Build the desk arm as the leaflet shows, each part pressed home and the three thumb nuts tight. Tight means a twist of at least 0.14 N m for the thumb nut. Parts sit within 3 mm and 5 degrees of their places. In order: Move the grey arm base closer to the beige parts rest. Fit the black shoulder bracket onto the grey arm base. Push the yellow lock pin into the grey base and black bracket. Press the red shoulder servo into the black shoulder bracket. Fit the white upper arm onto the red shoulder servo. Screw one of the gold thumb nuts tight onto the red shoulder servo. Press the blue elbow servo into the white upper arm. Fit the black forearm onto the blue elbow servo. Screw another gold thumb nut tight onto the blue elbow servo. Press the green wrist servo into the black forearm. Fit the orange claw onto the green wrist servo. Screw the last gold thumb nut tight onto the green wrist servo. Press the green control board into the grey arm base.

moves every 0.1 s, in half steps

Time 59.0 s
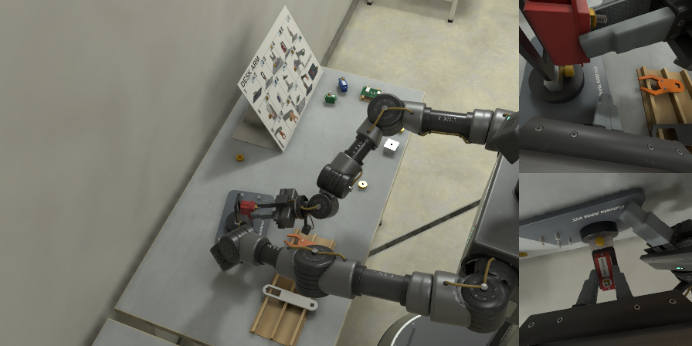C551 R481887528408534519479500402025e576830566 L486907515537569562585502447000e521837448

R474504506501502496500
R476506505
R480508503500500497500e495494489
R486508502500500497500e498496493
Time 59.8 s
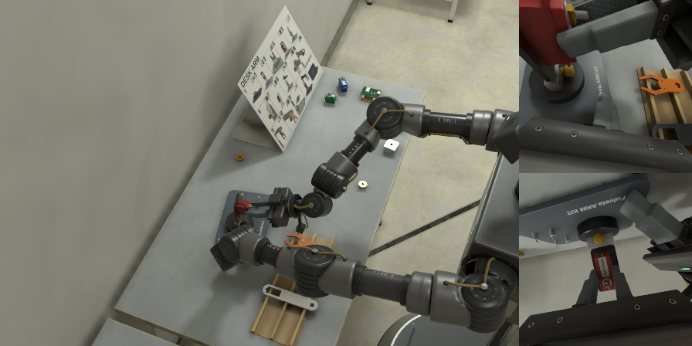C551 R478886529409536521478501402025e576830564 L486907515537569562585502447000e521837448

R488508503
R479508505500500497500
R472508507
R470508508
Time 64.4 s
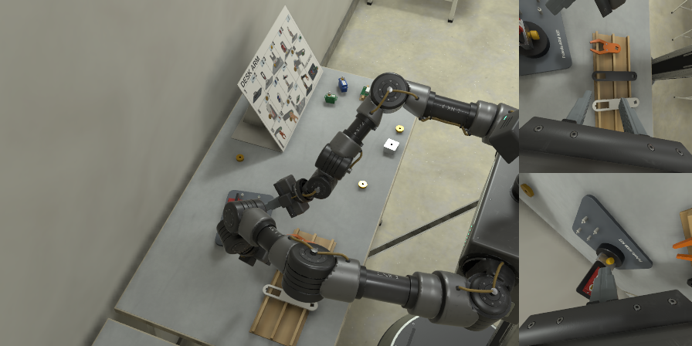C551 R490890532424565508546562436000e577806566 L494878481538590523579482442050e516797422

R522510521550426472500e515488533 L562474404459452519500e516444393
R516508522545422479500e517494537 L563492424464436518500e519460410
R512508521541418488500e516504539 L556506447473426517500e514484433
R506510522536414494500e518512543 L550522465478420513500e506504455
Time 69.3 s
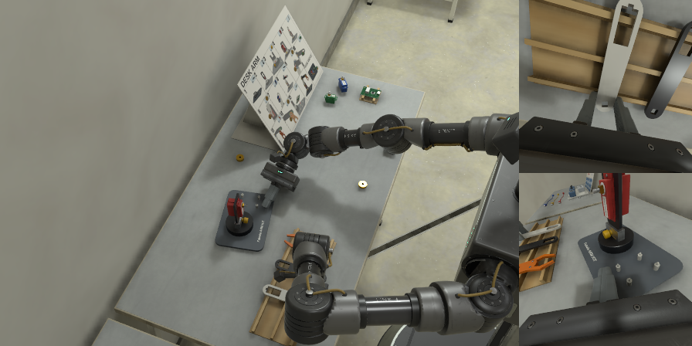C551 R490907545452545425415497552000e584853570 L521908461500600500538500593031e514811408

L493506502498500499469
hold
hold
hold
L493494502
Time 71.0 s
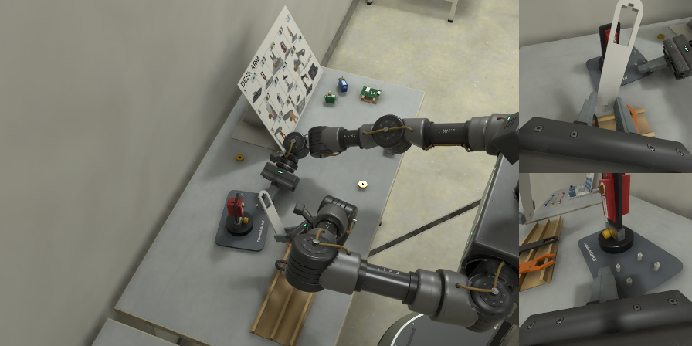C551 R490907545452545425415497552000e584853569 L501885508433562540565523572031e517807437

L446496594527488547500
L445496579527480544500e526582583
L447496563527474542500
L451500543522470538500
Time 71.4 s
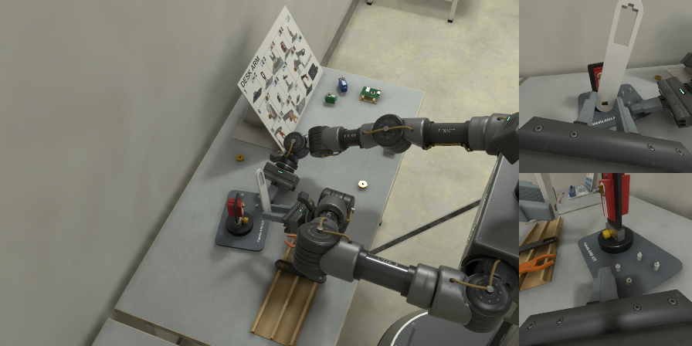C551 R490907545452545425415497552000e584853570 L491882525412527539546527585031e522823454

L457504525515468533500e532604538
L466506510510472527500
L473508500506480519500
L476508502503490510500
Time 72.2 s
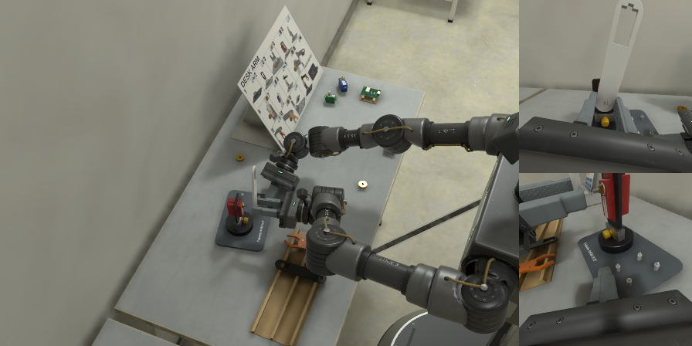C551 R490907545452545425415497552000e584853570 L483881528402503521521526594031e528838463

hold
L492508504
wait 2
L492508504500500500500
L488508503
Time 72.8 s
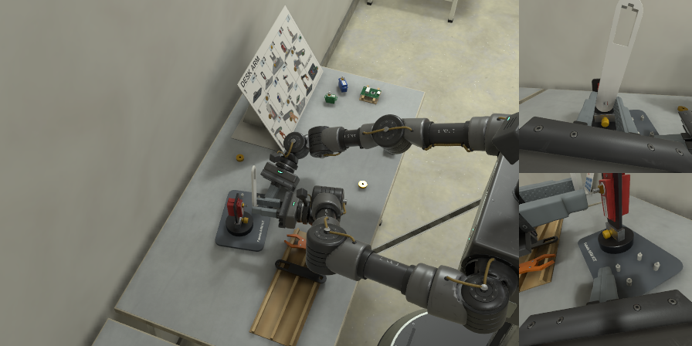C551 R490907545452545425415497552000e584853570 L483881528402503521521525594031e529837463

L482508504
L471508506500498500500
L462506507
L462506507
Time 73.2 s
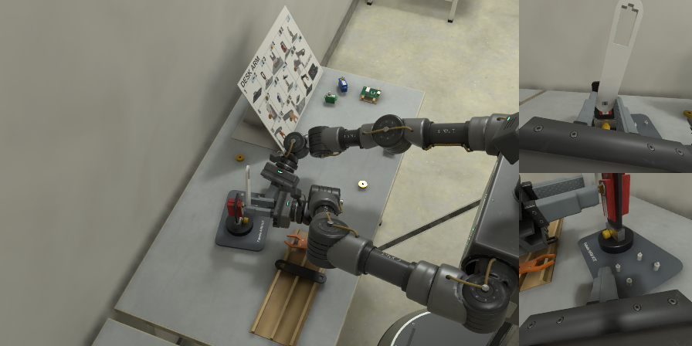C551 R490907545452545425415497552000e584853570 L478881529402502520520525595031e529834466

L467508508500498497500
L468510506
L470508508498500496500
L464508508499500494500
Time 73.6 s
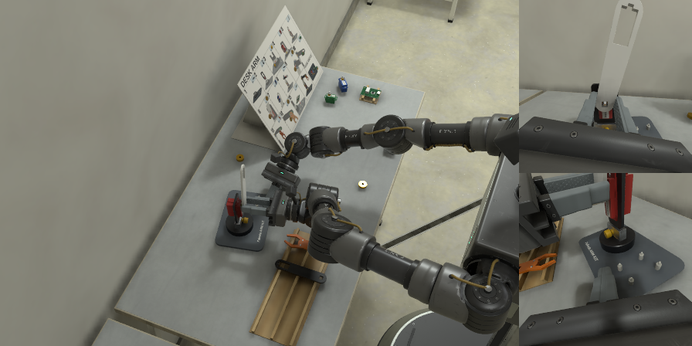C551 R491907544452546425415497552000e585853570 L475881529402504519520526595031e530832468

L460508508
L459510509500500497500
L460510508
L466510505
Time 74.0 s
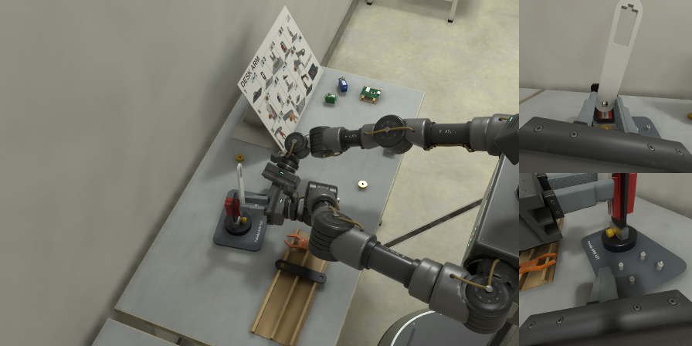C551 R491907544452546425415497552000e584853569 L474880530402506519520525595031e530830468

L473510503
L482510501501500506500
L493510500502500511500
L498512499502498511500
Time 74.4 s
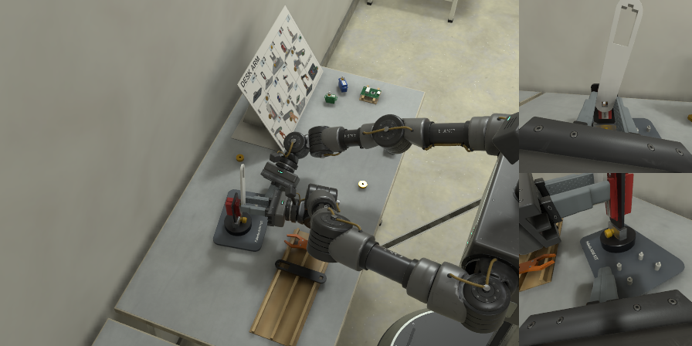C551 R490907545452545425415497552000e584853570 L474881530402500519519525595031e530832468

L500510500501498506500
L502510501500500503500
hold
hold
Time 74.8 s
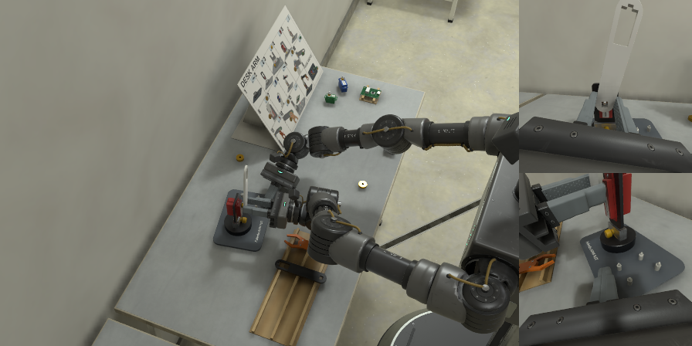C551 R490907545452545425415497552000e584853570 L476881529402497519518525595031e531834468

hold
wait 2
L492512504
L492514504
hold
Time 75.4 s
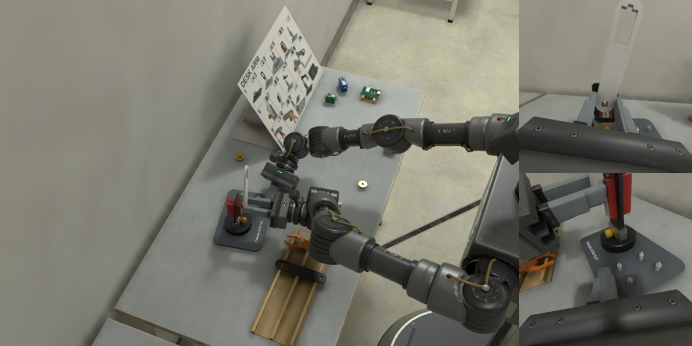C551 R490907545452545425415497552000e584853570 L476881529402497519517525595031e531835468

hold
L486512505498500493500
L481512506497500490500
L475512507498500489500
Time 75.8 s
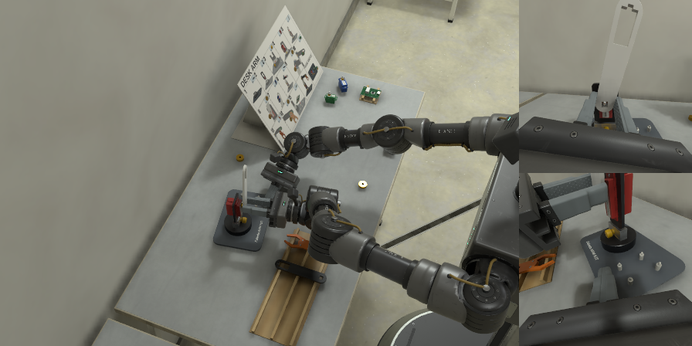C551 R490907545452545425415497552000e584853570 L475881529402499519518525595031e531833468

L472512507498500489500
L471514506497500490500
L465514507498500493500
L464514508499500494500
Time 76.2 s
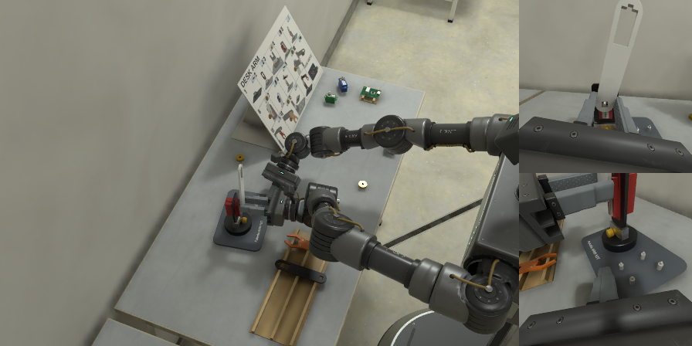C551 R491907544452546425415497552000e585853569 L474881530402504519519525595031e531831468

L462514507
hold
hold
L464514506500498497500
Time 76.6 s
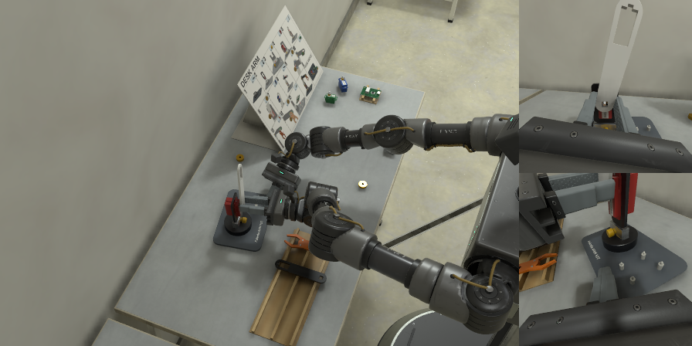C551 R491907544452546425415497552000e584853569 L474881530402505519520525595031e531831468

L464514506500496497500
L464514506498498496500
L464514506499502494500
L464514506500504497500
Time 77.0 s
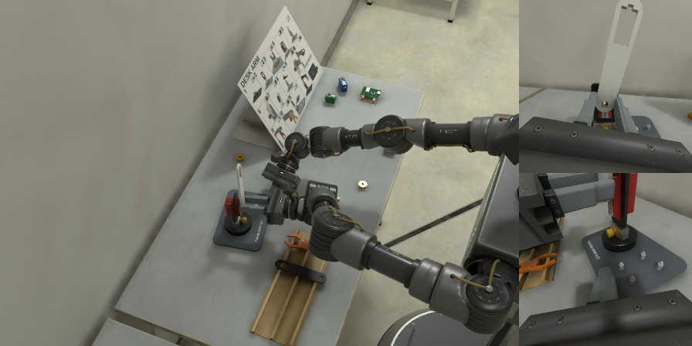C551 R491907544452546425415497552000e584853569 L474881530402507518520525595031e530830468

L462514504500504500500
L462514504500502500500
L464514506499500502500
L468514504500498503500
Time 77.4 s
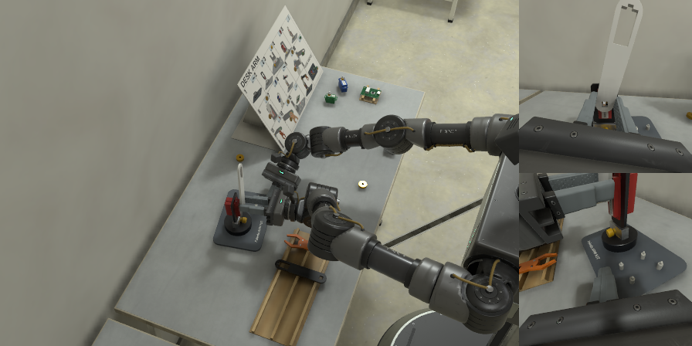C551 R491907544452546425415497552000e584853569 L474881530402505521521526594031e530830468

L473514503500498503500
L484514501501498506500
L496516499501498508500
L498516499501498506500
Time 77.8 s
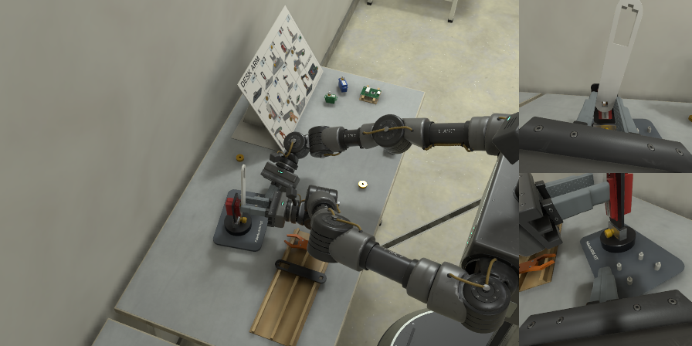C551 R490907545452545425415497552000e584853570 L474881530402499520519525595031e531833468

L500514500500500503500
L497514500
hold
hold
L496512502
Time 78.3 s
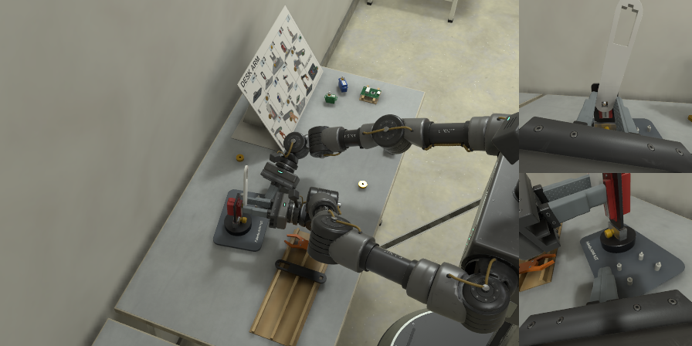C551 R490907545452545425415497552000e584853570 L476881529402497520518525595031e531834468

L500512503
L507512500499500494500
L514510501497502490500
L516510502497502490500
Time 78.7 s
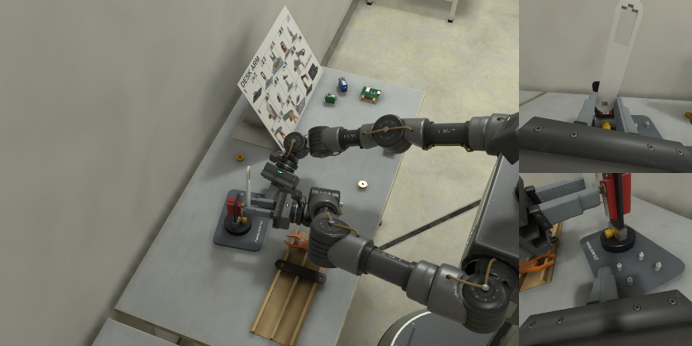C551 R490907545452545425415497552000e584853570 L479881529402500520519526595031e530835466

L509506501499502492500
L502506504
hold
hold
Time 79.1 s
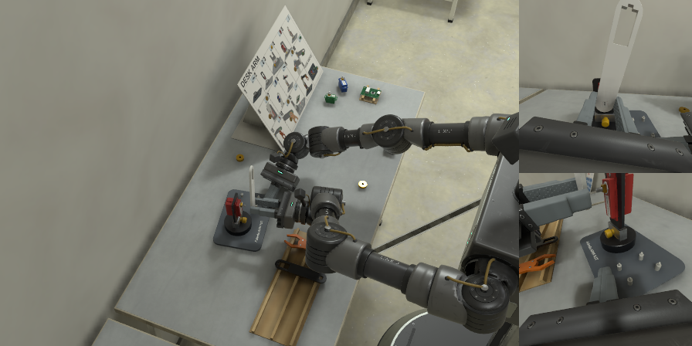C551 R490907545452545425415497552000e584853570 L481881528402503521521525594031e528836464

hold
L493508502
hold
hold
hold
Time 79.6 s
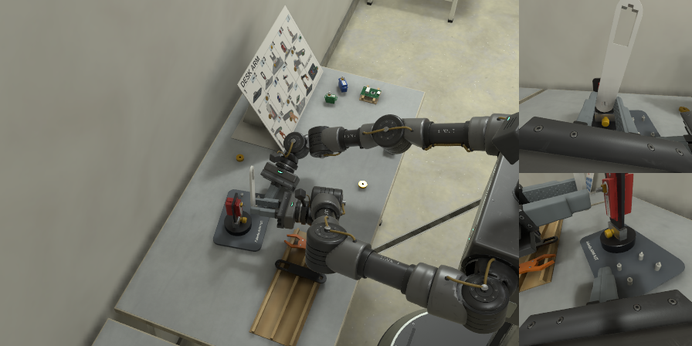C551 R490907545452545425415497552000e584853570 L481881528402503521521525594031e528836464

L482508504
L472506507
L466504510500502497500
L461504509
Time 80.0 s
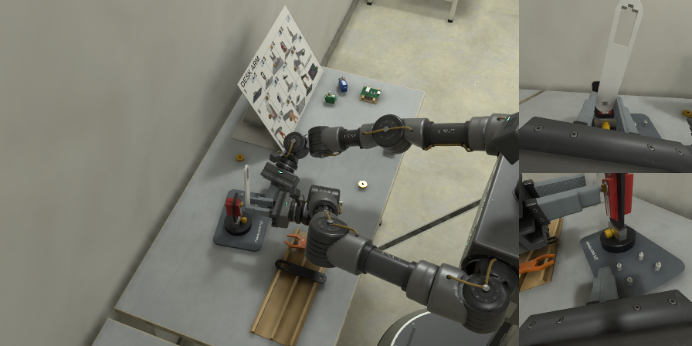C551 R490907545452545425415497552000e584853570 L478881529402503521521525594031e529833465

L467506508
L472508507
L472510507
L471510509498500496500
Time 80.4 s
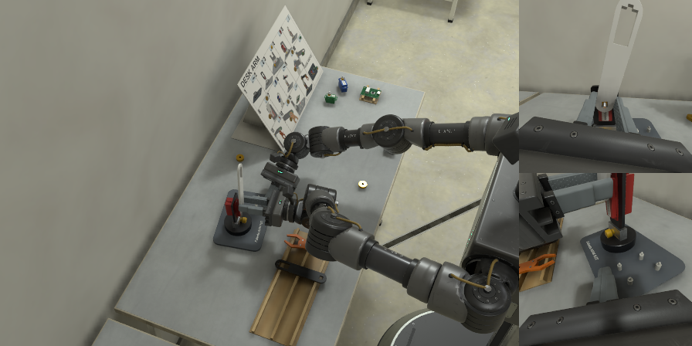C551 R490907545452545425415497552000e584853570 L473880530403503522522525594031e530829468

L475512507
L475512507
L478512506
L482512504500500500500
L493512502502500504500
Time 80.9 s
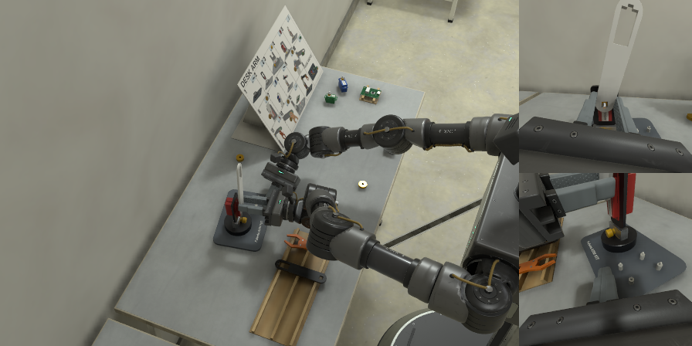C551 R490907544452546425415497552000e584853569 L473880530403504522522525594031e530829468

L503512500503500510500
L506512499501498508500
L507512500501498506500
hold
